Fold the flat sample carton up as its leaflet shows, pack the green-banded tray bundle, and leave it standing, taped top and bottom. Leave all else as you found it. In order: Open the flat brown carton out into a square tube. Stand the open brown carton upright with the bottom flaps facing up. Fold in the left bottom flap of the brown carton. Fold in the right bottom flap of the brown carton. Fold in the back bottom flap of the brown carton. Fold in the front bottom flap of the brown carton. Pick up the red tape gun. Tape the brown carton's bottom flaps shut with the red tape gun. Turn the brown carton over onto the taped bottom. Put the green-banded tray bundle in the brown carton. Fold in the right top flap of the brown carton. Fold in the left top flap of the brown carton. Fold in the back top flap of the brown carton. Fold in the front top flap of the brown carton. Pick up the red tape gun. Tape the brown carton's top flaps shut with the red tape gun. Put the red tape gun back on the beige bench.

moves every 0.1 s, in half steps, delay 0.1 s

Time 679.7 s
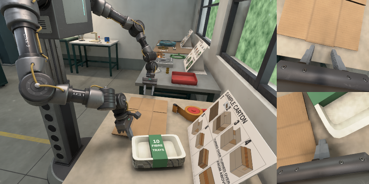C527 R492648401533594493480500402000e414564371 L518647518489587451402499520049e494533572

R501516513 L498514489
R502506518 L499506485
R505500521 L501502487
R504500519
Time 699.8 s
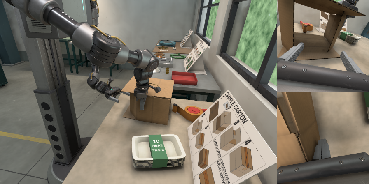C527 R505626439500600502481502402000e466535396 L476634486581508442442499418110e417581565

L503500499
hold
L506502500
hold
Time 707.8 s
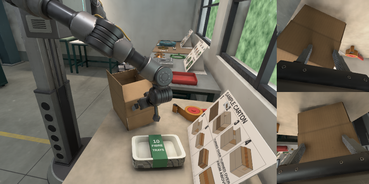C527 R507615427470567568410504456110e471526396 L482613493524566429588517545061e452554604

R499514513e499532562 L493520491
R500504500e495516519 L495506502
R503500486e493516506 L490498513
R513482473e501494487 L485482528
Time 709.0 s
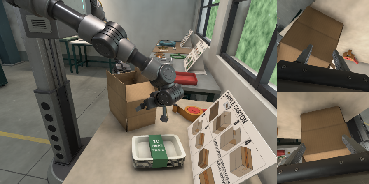C527 R510611422464567565413500452110e472527400 L477610499524565428585521548061e447551611

hold
hold
R493468506499496497500 L512490520502506494469
R484436513496492494500e527402448 L523480541503512486500
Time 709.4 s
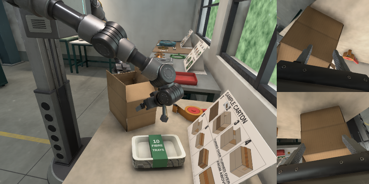C527 R510610423464567565413500451110e473524398 L477610500524565428586520547061e447550611

R480404518493486491500e519376428 L523472545501518481460
R473396520491482490500e505386427 L502472529495524485460
R473386520492478488500e498390433 L486466497490526487460
R471384519492476486500 L475460458487524489472
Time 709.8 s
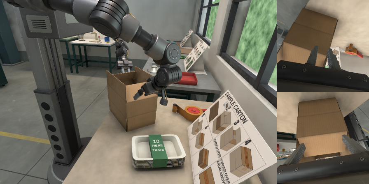C527 R506590427463573558418504442110e474502384 L479604506520560423593512534014e449543617

R468388522492472486500 L472454429489518489500e520520471
R465398523493468484500 L475448420495510490500e524528460
R465414525493462484500 L482444420500502489500e527532453
R468434526494462483500 L490440425504498489500e530534445
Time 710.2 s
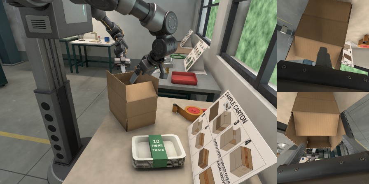C527 R499571431460580546432509427110e473484378 L474594491518556419597506525000e453548611

R471450525494462483500 L495448440506496490500e530528450
R472466521495462481500 L500470468
R476476518495462481500 L500490489
R479486515495464481500
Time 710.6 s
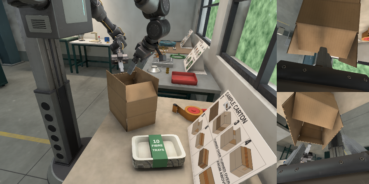C527 R494563435461586532455513412110e473473381 L474587483522557421596501527000e457551604

R481492516495464479500
R482500514495464479500
R482506512497464480500
R483512511497466480500
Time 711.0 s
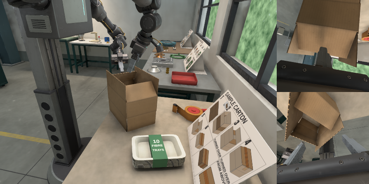C527 R490563438467592520480514403110e473468384 L474587484522557421596501527000e457551604

R487518512496466477500
R486524514497466475500
R488530515497466475500
R488534515497466475500
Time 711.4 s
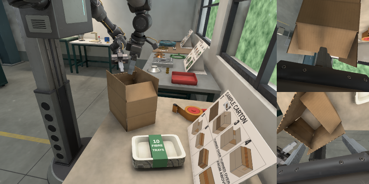C527 R488567441479597512505513401110e474467386 L474587484522557421596501527000e457551604

R490540513497468475500
R490546513499468474500
R495550513499468474500
R497552514500468472500
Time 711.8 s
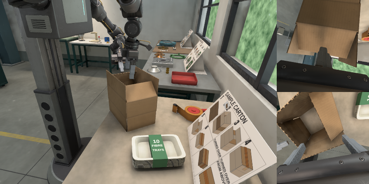C527 R486576443494600507529509405110e476471390 L474587484522557421596501527000e457551604

R499554514500468472500
R497554514500468472500e511536521
R498546512498474478500
R498526506499486487500
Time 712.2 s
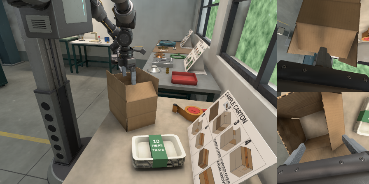C527 R486586446510599507549501413110e479478394 L474587484522557421596501527000e457551604

R499508502
hold
hold
hold
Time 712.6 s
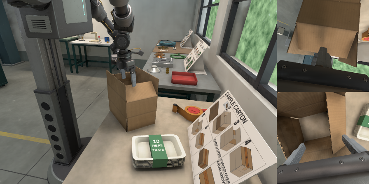C527 R486587446512599507550500414110e479479394 L474587484522557421596501527000e457551604

R501502498 L505512487
R501506498 L512526475
R498508499 L513532473
R497508503 L510532480
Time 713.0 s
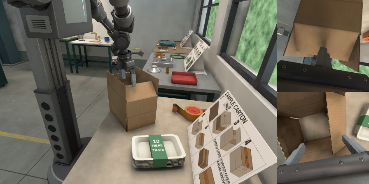C527 R486588446512599507550500414110e479479394 L476591480522557421596501527000e457554600

R495510509 L506530490
R492514514 L504530495
R492518516 L503530499
R492524516 L501532503
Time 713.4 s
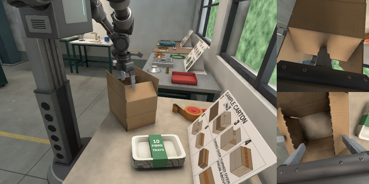C527 R485591448512599507550500414110e480482396 L477596478522556420596501527000e456557598

R488534519 L499534504
R487542523e505548519 L498534506
R487544523e501562509 L496528505504502501500
R489544522e499562504
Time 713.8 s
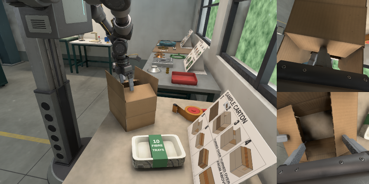C527 R482598452512599507550500414110e481491400 L477600478522556420596500527000e454558598

R492542514e499548504 L499512504
R495538509e499534508
R496524505
R497512503
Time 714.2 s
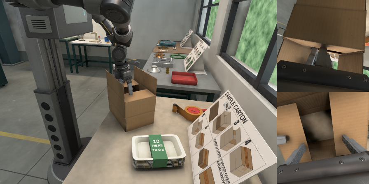C527 R481604454512599507550500414110e480498401 L477602479521557421596501526000e454558598

hold
hold
hold
L490478520
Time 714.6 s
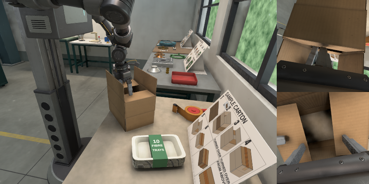C527 R481604454512599507550500414110e480498401 L476601479521557421596501526000e454558598

L484462541
L497474568500496506500
L521502583500494511514
L547520594501492513508
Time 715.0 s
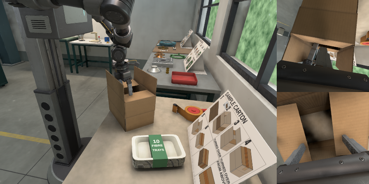C527 R481604454512599507550500414110e480498401 L476597490521558421596504529000e453550608

R500504500 L563522593504490512521
L577512588505484515500
L584498576505482519526
L581472546510480525500
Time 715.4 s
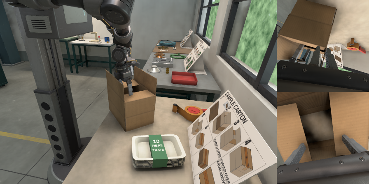C527 R481604454512599507550500414110e480498401 L490600507522562425592513537032e455540617

L569446516513480528521e569450488
L556424488514482529500
L547418469512490530515
L531422443505504530500
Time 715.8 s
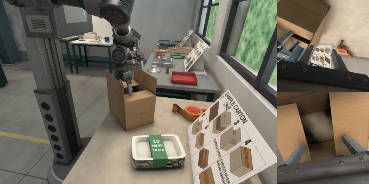C527 R481605454512599507550500414110e480498401 L502587507517571432583526549064e469531613

L514434426498518527500
L516462416496528526500
L527488420496532526500
L539512427497534525500
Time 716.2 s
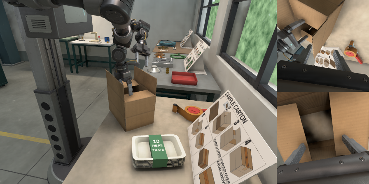C527 R481605454512599507550500414110e480498401 L506579492494572430583542536064e485528596

L545524434498534523500
L545538438498534523500
L541542445498532521500
L526530465499520513500
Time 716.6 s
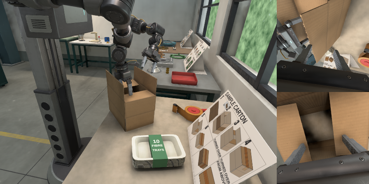C527 R481605454512599507550500414110e480498401 L514585480467567434582556515064e497526572

L514512486500508504500
hold
hold
hold
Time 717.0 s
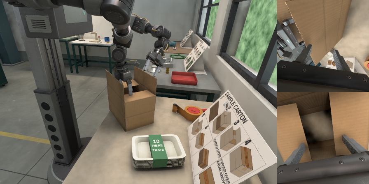C527 R481605454512599507550500414110e480498401 L515587479463566435581557512064e499525566

L486508492
L473514487
L466522482
L468522483
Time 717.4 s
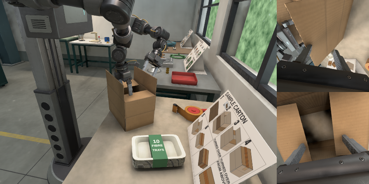C527 R481605454512599507550500414110e480498401 L512589477463566435581557512064e498528567

L466530482
L465536480
L465546480
L469550481
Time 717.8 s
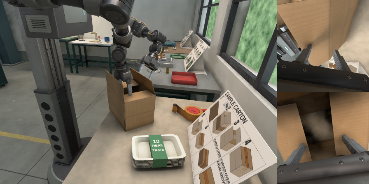C527 R481605454512599507550500414110e480498401 L505594473463566434581558512064e495533566

L477554487
L488552493
L495550496
L499542497501500496487
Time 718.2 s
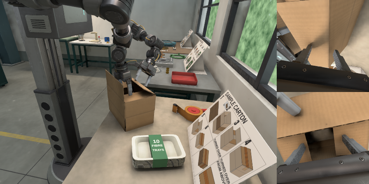C527 R481605454512599507550500414110e480498401 L502602471462565434580559512065e493537563

L498530499
L496520500
L497512501
hold
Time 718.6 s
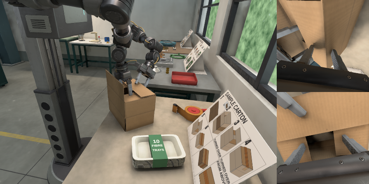C527 R481605454512599507550500414110e480498401 L501605471462565434581558512052e492539563

hold
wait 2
R496468499
R491434496
R489408496 L499508502
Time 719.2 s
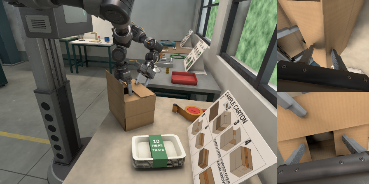C527 R480601454512599507550500414110e481493400 L501605471463565434581558512052e492539563

R488406498
R490408498500502500500
R486414497500504500500e494420498
R473432487501504498500e492434493
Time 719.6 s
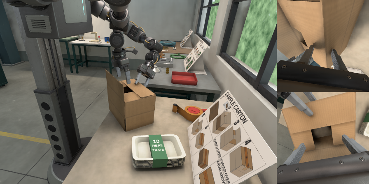C527 R478583454513599507550500413110e480478399 L501605471463565434581558512052e492539563

R455452478501502496500e491454484
R438476467504500495500e491482484
R433496463505500493500
R441528469504500495500
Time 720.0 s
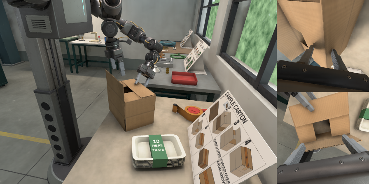C527 R469574449516598509548500413110e479473396 L501605471463565434581558512052e492539563

R462552481501500496500
R489550496501500498500
R510534506
R528516515
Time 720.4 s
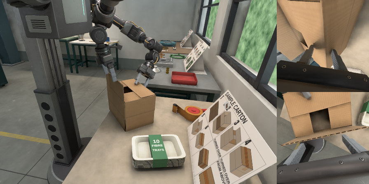C527 R462582446518598510548500412110e479483395 L501605471463566434581558512052e492539563

R536512523
R545514528
R550524530
R547538527
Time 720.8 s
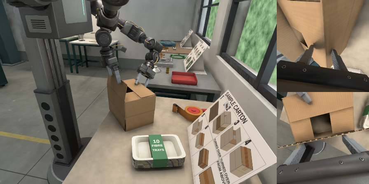C527 R469585450518598510548500413110e480485396 L501605471463566434581557512052e492539563

R541550520
R531558514e501546509
R521564508 Le503496499
R508564501
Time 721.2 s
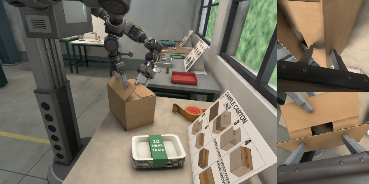C527 R476594454518598510548500413110e480493398 L501605471463566434581557512052e492539563

R501558498
R496540494
hold
hold
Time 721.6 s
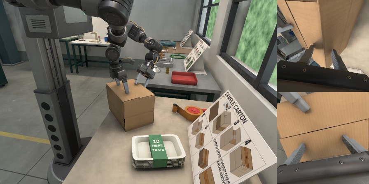C527 R477602455519598510548500413110e479499398 L501605471463565434581558512052e492538563

hold
R496482494 L506486502503502499512
R491454490499500502500 L511466504503504499500
R479426483 L521446508
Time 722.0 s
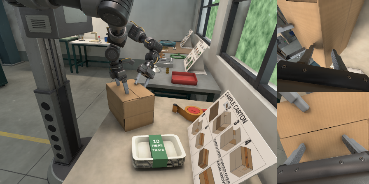C527 R476600454519598510548500413110e480496397 L501603471462566435581558511052e493537564

R468416477499502502500 L527438513503500497513
R492432467502516505500 L530424527508498490500
R526456461503530508500 L529412541510496485511
R548476454505540508500e478470440 L527406551512494481500
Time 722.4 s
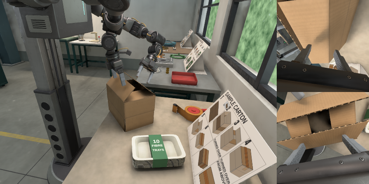C527 R474586449517598510543502410110e478485391 L506590475465570437583554513074e497528569

R546480454508542507500e478476442 L525406553514492480511
R539484449509542505500e473480438 L525404553514492480500
R532486446507542505500 L523400552513492477511e511428549
R524490443507542503500 L520400553513492477500e510412551
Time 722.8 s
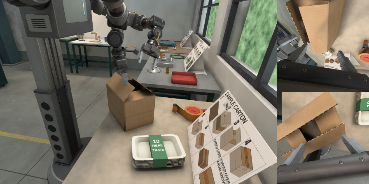C527 R483583440515598510516508402110e473481379 L512572485479579442589540522096e499516580

R520492443507542503497 L520398553513492477510e507400548
R515496444506542500500 L518398554513490477500e501394548
R513496445506542500494 L514396553511490476500e495388545
R508496445506542500500 L511398556511490476500e489382545
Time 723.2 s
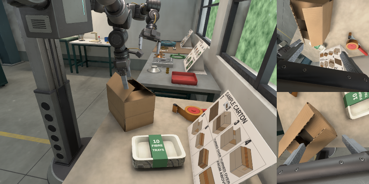C527 R486581429517598510488512402104e467480369 L515552495496585448592523531110e499496589

R505496444506542500500 L509398559511490476500e481390544
R501498442506542500500 L509400559511488476500e474394539
R498500439506542500496 L507408554509490476500e468404537
R500500440504542500500 L506438534506494485500e477432521
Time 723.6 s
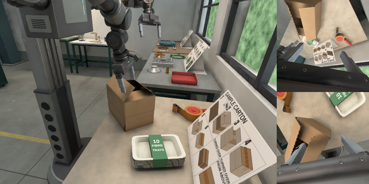C527 R487581418519598510460517410100e459480359 L517532507514588455592505539110e494475598

R498500439504542500500 L502474516
R498498439504542500500 L501498503502500501500
R496498438507542498496
R493498440507542498500
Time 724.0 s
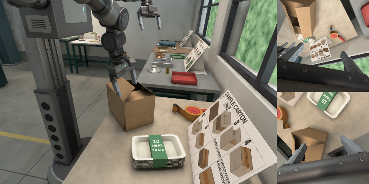C527 R487580406522597507436520425096e451481350 L518527510519588457591500541110e493471599

R492500439505542498500
R489500440504542500500
R489500440504542500495
R491500441505542498500
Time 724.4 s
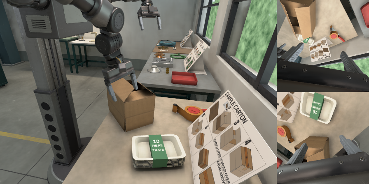C527 R485580394525597504418523447091e441482343 L518527510519588457591500541110e493471599

R492498439505542498500e455496472
R488498437505542498500
R487496439507542498496
R485496438505542498500
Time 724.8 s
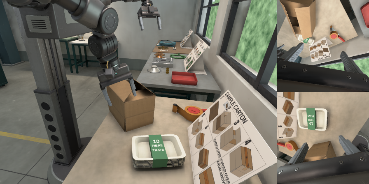C527 R483580382527596501407526474087e432482337 L518527510519588457591500541110e493471599

R486496441504540500500
R491498462503526499500
hold
hold
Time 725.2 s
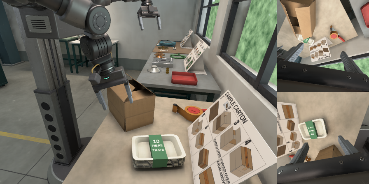C527 R481579373528596498404528496087e425483334 L518527510519588457591500541110e493471599

hold
R500500500
R500500500
B500500503
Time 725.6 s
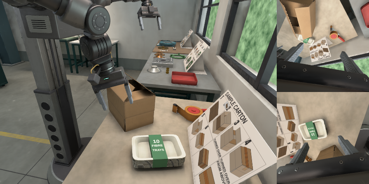C527 R481579373528596497404528496087e425483334 L518527510519588457591500541110e493471599

B500500510
B500500520
L500500504 B500500528
R502498505 B500500536
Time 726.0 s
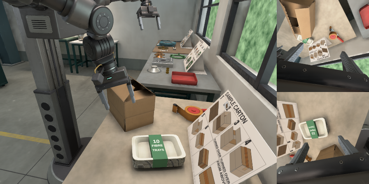C527 R485580376528596499404528492087e433483337 L517527514521588458590500544110e487471604

L500500506500498500500 B501500543
B501500551
B500500556
B500500562
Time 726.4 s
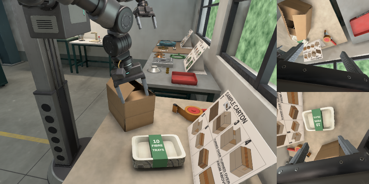C527 R500579391528596502406528479087e455483345 L513527533526588461582500557110e470471618

R499498502 L497498501 B501500568
B501500573
L499500504 B500500576
R501500503 B500500580
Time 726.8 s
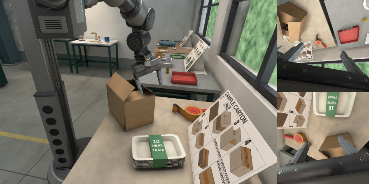C527 R518579417527596508412528460087e484482364 L501527558534588468569500572110e441471633

B501500583
B501500585
B501500584
B501500584
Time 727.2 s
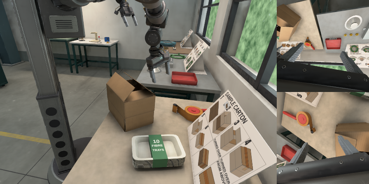C527 R531579452524596514425528440087e512483392 L481527585541588477550500587110e404471643

B501500585
B500500584
B500500581
B501500577
